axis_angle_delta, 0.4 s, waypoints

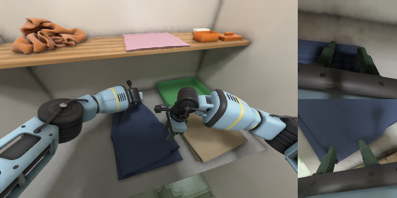R 456 -106 872, -1 21 -98, 100 3 0, 49. L 774 71 824, 74 6 -67, 9 -100 0, 51. Base. Head -3 42. Camera 196 -4 1322, 74 -4 -67, -5 -100 0

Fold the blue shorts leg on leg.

right position: -2.7 -0.7 -0.2; rotation: 0.00 -0.02 1.00 7.8
left position: 0.3 -1.3 0.0; rotation: -0.41 -0.87 -0.27 0.1; gripper: 4.7
base: 0.0 0.0 0.0
head: -0.1 0.0
